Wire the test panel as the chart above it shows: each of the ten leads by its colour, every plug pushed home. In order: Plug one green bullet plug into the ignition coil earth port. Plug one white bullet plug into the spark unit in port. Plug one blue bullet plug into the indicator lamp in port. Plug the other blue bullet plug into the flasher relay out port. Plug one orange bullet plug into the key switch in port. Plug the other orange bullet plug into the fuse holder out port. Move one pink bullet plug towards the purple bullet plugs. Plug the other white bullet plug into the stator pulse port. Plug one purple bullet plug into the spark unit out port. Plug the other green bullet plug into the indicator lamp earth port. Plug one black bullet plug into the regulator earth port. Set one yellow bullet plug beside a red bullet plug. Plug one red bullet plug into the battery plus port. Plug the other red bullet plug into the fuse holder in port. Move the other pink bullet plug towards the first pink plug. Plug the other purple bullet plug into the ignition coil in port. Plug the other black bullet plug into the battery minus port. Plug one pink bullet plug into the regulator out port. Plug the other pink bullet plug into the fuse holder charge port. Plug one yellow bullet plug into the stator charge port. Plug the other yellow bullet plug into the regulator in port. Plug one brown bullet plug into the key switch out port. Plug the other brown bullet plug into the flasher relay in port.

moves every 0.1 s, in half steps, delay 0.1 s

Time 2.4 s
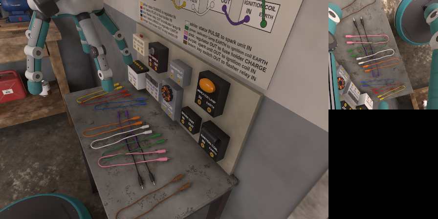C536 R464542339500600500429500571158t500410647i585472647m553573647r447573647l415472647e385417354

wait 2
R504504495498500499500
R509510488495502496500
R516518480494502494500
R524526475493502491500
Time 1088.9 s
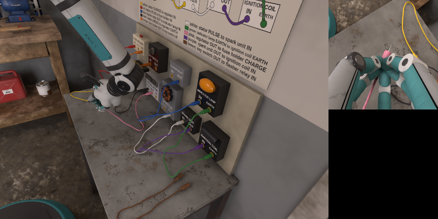C536 R443614415444568548578523558007t500488646i508497644m508509646r496509645l491495645e421489369

R491476518502534501500
R491476520502532501500
R493478521502532501500
R493478521504532501500
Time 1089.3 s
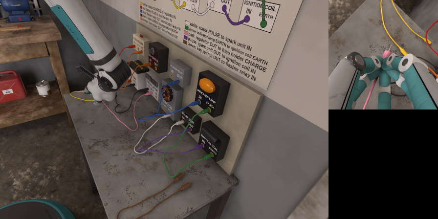C536 R442609420458567561590523537007t500488646i508497644m508509646r496509645l491495645e416482367

R493476521504532501500
R492476523502532501500
R491476524502532501500
R491476524503534499500
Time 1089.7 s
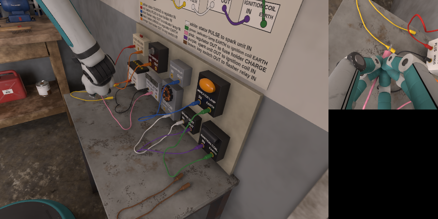C536 R441604426474565571596524514007t500488646i508497644m508509646r496509645l491496645e410475367

R492476523503534499500
R493476521500532500500
R494478523495528502500
R495480526490524505500
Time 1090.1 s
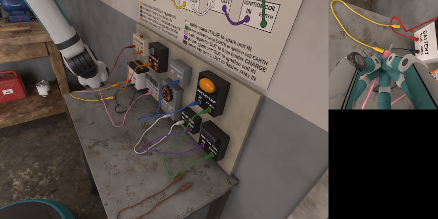C536 R440599431492565575597524490007t500488646i508497644m508509646r496509645l491496645e403468368

R498480529482520504500
R500478530477518505500
R500478530475520504500
R502478530477524500500
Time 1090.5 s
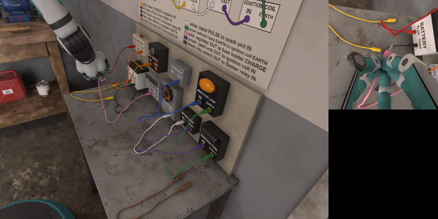C536 R440596438500575566593524471007t500488646i508497644m508509646r496509645l491496645e393462371

R501478532482526498500
R499478532484528496500
R498478529487530495500
R498478529489530494500
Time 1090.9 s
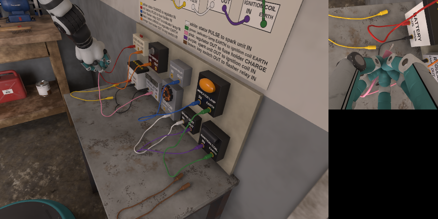C536 R441591445514584553585518450007t500488646i508497644m508509646r496509645l491496645e383458374

R499478527494530494500t500502500i501500502m498499500r496501501l497500501
R500480523496530492500t500504500i499501502m497497500
R500486517498524493500t500505500
R502490511502516494500t500507499i495502502m496495499
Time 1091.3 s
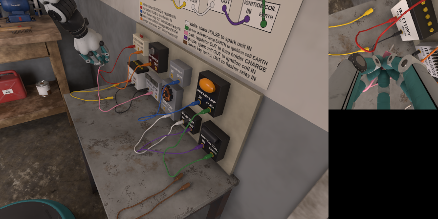C536 R441588450529585544572511432009t500488648i509497647m507510648r493511646l488496646e377456377

R502494505501512496500t500508499i493502502m495493501
R503496503501510498500t500509498i492502499m495492500
R504494506501510498500t500506496i493501495m496492495r502497498l504501498
R505492510503512497500t500509493i488503491m494489489r505493495l508503495
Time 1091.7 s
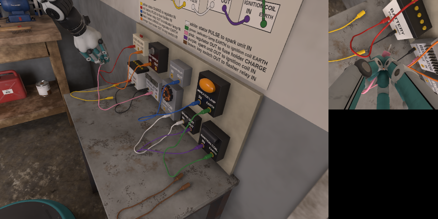C536 R442587452535584542566510426007t500490650i508499650m505510652r492511647l487496647e375456378

R502492511504512495500t500512492i484504489m492485487r508489493l513504493
R504494508502512494500
R505496504501512496500m492486490
R505494504503512497500
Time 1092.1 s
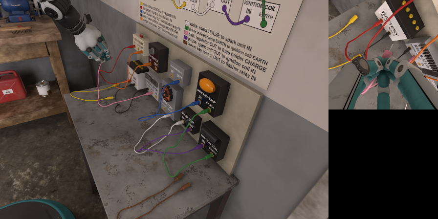C536 R443586455542581540559509420005t500491648i507499648m505510648r494510646l489495646e374456380

R506494506506514496500
R510492512509520493500
R513490517514524490500
R514488520519526490500
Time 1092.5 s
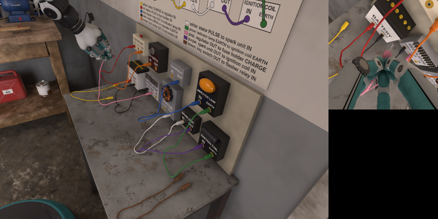C536 R445584457550577538549511413005t500491648i507499648m505510648r494510646l489495646e374457382

R512490521521526488500
R510490519521524488500
R518492521518518492500
R531498526510510497500
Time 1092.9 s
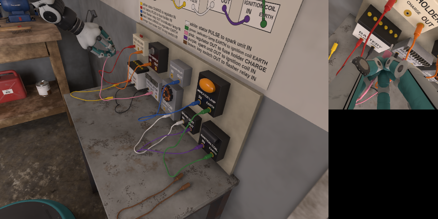C536 R449582462563567539534521408005t500491648i507499648m505510648r494510646l489495646e373459386

R541504528502504501500
R542504526
R533500520
R523496513
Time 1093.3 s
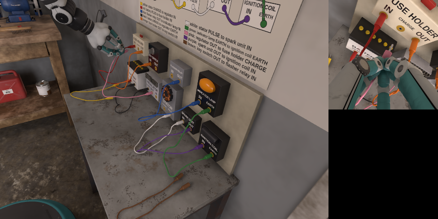C536 R457583469565566538531523408005t500491648i507499648m505510648r494510646l489495646e378463391

R512496507
R506496502
hold
hold
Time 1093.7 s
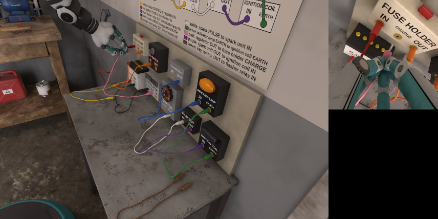C536 R460583470565566538531523408005t500491648i507499648m505510648r494510646l489495646e379465392

R499498496499500502500
hold
R501498498500500500500
R501498498
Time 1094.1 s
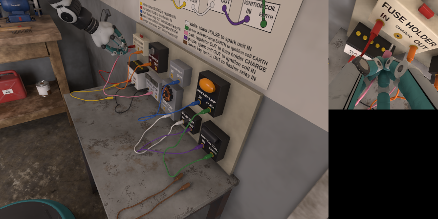C536 R460583470564567538531523408005t500491648i507499648m505510648r494510646l489495646e379464392

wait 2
R503498497
R507500498499500502500
R506500500
R506498500499502502500
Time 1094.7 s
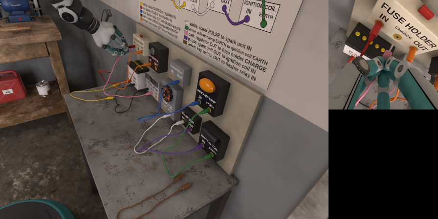C536 R461583471564567538531523408005t500491648i507499648m505510648r493510646l489495646e380465392

R507500498
R507500498499500502500
R508498501499500502500
R508498501499500502500
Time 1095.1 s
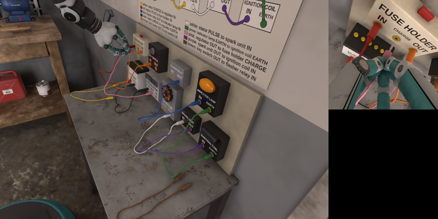C536 R462584471563568537530522407005t500491648i507499648m505510648r493510646l489495646e381466393

R507498498499500502500
R507498498499502502500
R508498501499502502500
R506498502499500502500
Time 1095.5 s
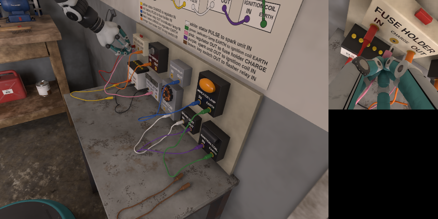C536 R464584472562570536528522407005t500491648i507499648m505510648r493510646l489495646e381466393

R503498499
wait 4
R501498496
hold
hold
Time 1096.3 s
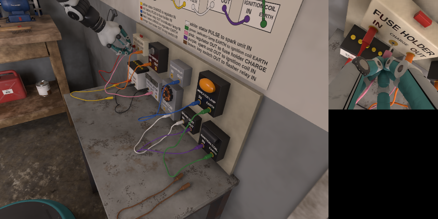C536 R465584472562570535529522407005t500491648i507499648m505510648r493510646l489495646e382467393

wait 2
R501498498
hold
R501498498
R503498499
hold
R503498497
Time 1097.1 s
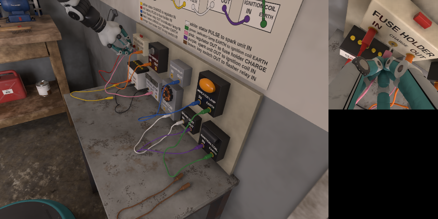C536 R465584472562570535529522407005t500491648i507499648m505510648r493510646l489495646e382467394

R503496497
hold
hold
R501498498
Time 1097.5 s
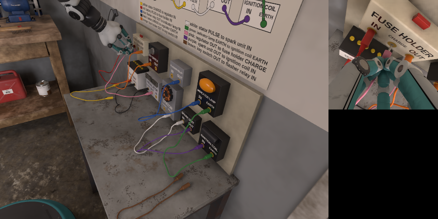C536 R465583472562570535529522407005t500491648i507499648m505510648r494510646l489495646e382467394

hold
hold
hold
R501496498
R501494498
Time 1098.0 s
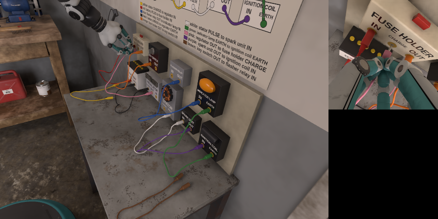C536 R465583472562570535529522407005t500491648i507499648m505510648r494510646l489495646e382467394

R501492498
hold
R501494496
R501494496
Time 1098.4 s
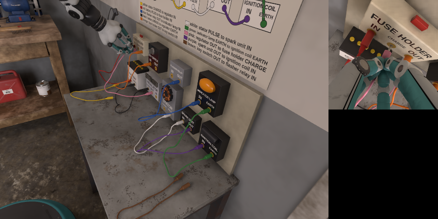C536 R465583472562570535529522407005t500491648i507499648m505510648r493510646l489495646e382467393

R501494498
hold
R501496498
hold
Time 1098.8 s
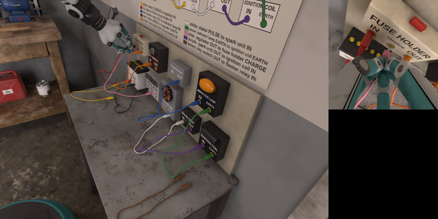C536 R465582473562570535529522407005t500491648i507499648m505510648r493510646l489495646e382466393

hold
R501496498
R503494499
hold
R503494499
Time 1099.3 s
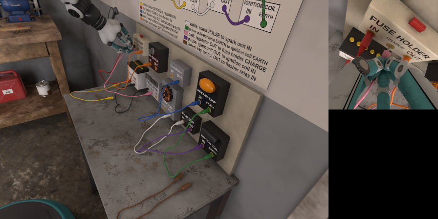C536 R465582473562570535529522407005t500491648i507499648m504510648r493510646l489495646e382466393

hold
R503496499
R504498499
R504498499
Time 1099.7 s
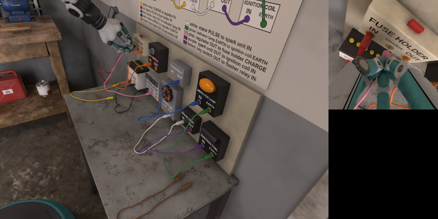C536 R466581473562570535529522407005t500491648i507499648m504510648r493510646l489496646e382466393

R504498499
R504498499
hold
hold
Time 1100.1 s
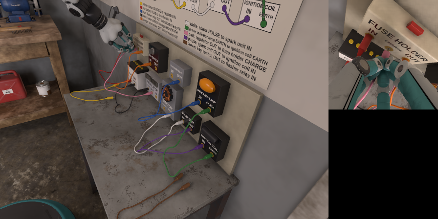C536 R466581473562570535529522407005t500491648i507499648m504510648r493510646l489496646e382466393

R501498496
Ri485503491
R499498496t500507495i491501494m496490493r504494496l507503495
Rt500498498i501498498m501498497r500500499l500501499
Rt500492498i509496498m505503498r497504500l495499500
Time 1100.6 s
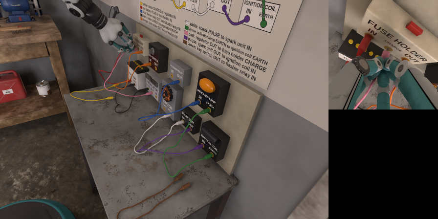C536 R466581473562570535529522407006t500490648i507499648m505510648r493510646l489495646e382466393

Rt500493499i509496499m505504499r497504501l495499501
hold
hold
hold
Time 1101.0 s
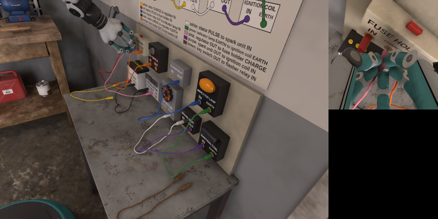C536 R466581473562570535529522407018t500483646i516495646m510514647r490514647l484494647e382466393

R499500496
R499502496501500496500
R501504496505500493500
R501506496505498491500
R501504496506498489500
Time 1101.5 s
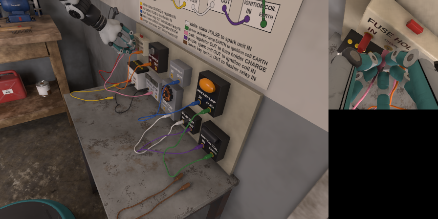C536 R466582473564568536529523407019t500483646i517495647m510514647r490514647l484494647e382467393

R501504496506500489500
R501504496506500489500l499501500
R501504496508498490500
R501504498507498492500
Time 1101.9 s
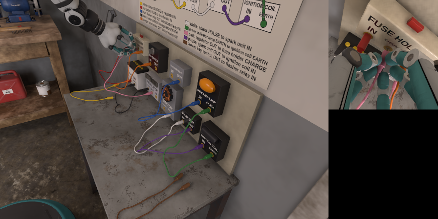C536 R467583473568561539532524408019t500483646i517495647m510514647r490514647l484494647e383468395

hold
R501500498501500498500
hold
Rt500503500i497501500m498497500r502497500l504501500
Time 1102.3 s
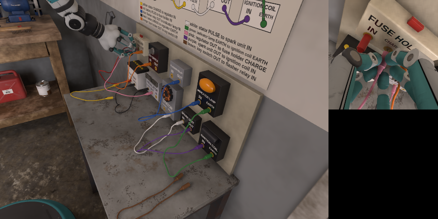C536 R467584473570557542533525409019t500483646i517495647m510514647r490514647l483495647e383469395

Rt500505500i495501500m497496500r503496500l505501500
Rm497495500r503496500l506502500
Rt500505500i495502499m497495499r503495499l506502499
Rt500499500i495502500m497495500r503495500l501500499
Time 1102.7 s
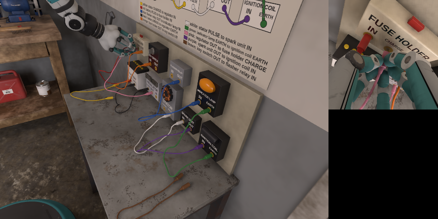C536 R467584473570557542533525409011t500486647i513496647m508511647r492511647l486496648e383469396

Ri495502500m496495500r501499500
Ri500500499m496494501r500500499
Rt500503499i496502498m495493500r503496497l504502498
Rt500506497i492504495m495493494r507492495l510503495
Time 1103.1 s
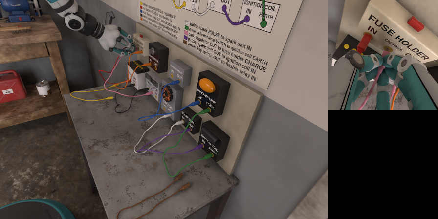C536 R467584473570557542533525409009t500485647i511496648m506508649r492510648l486495648e383469395

Rt500509496i487505493m493490490r509488493l514505493
Rt500510495i486505492m492488488r510487492l515506492
Rm492489490
Rr508488491
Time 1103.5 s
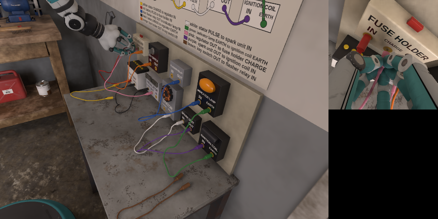C536 R467584473571557542533525409005t500487646i510496647m505507648r495508647l487495647e383469396

hold
R501498498499502502500
R500498500499504504500
R502498501499504502500
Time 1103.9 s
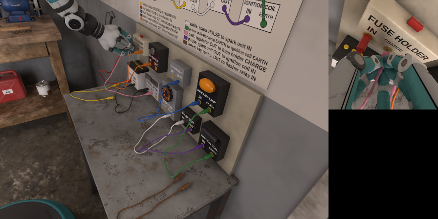C536 R467583473571557541533525409005t500488646i510496647m505507647r495508647l487496647e383469396

R506500502
R508500503
R510498502
R510498502
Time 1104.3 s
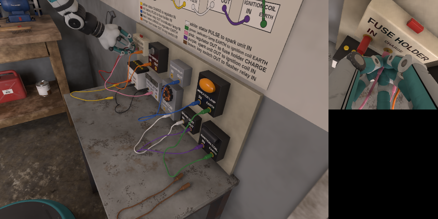C536 R467583474571558540531525408005t500488646i510497647m505507647r495509647l487496648e383469396

R511498504
R513498505
R515498505
hold
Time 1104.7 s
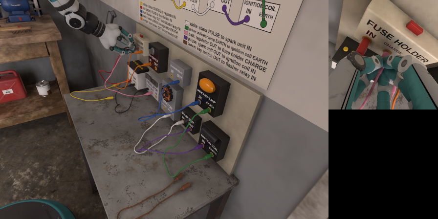C536 R468583474571558540531525408005t500488646i510497647m505507647r494509647l487496648e383469396

hold
R508496501
R505496498
R501496496
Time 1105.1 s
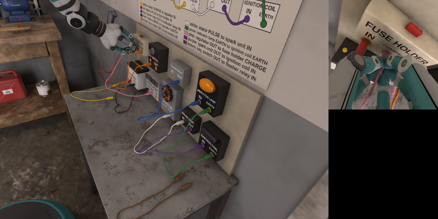C536 R468583474571558540531525408005t500488646i510497647m505507647r494509647l487496648e384470396

R498496495
R494496494
hold
hold
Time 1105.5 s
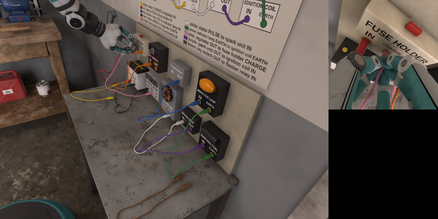C536 R468583474571558540531525408005t500488646i510497647m505507647r495509647l488496647e383469396

hold
Rt500508495i488504492m493490492r507488492l513505492
R495498492t500505497i492503495m496494495r504493495l509503494
R491496490t500499500i502500499m502502499r498501499l501500498
R489492490i503500500m502503500r498502500l500501499
R485484488t500496500i506498500m504506501r495505500l497500499
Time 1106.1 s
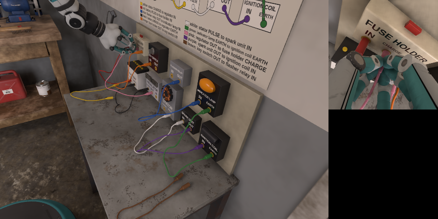C536 R468583474571558540531525408006t500487646i510496647m505507646r495509647l487495647e383469396

R486478486t500493500i508497500m506508501r493508500l493499499
R484478486t500491500i509497500m506508500r491510499l490498499
R477480481m505506500r495507500l492498500
R465476479500498500500r498503500l496499500
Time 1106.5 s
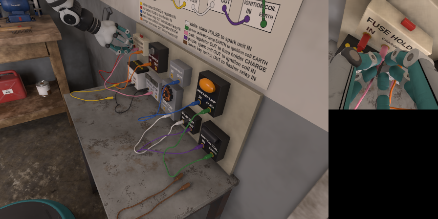C536 R464579471571558540531525408023t500481646i518494646m511515646r488516646l481494646e380465393

R452474474499496502500
R444482471r501499500l501500500
R444496467499500502500t500501500i499500500m499500500
R446510466497502503500i497501499m499498499
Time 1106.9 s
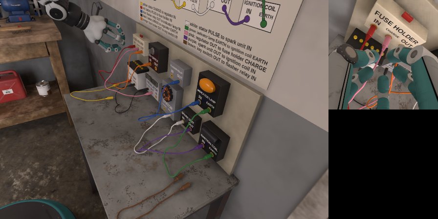C536 R454575467570559541532525409031t500477646i522493647m514518646r486519646l477493646e374459387

R446516466t500505498i493502497m496494497r503495498l506501498
R446518466499504504500t500499500i499500500m500501500r500501500l499500500
R447520464499504504500t500499501i502499501m501502501r500500501l500500501
R456532469499504504500t500498501
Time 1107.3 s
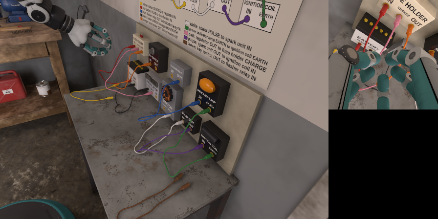C536 R442578460569561539530525408024t500480645i517494645m511515645r488517645l480494645e369457385

R465544474496506505500m501501501
R471552479495506507500
R473554482498506506500
R473556480498508506500
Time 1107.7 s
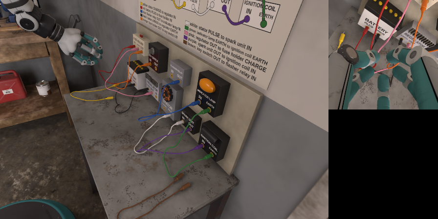C536 R433587454568564535526523406029t500478646i520493647m513518647r487518647l479493647e368458388

R473558480498508506500
R481558487498506506500
R491560495497506508500
R495562496497506508500
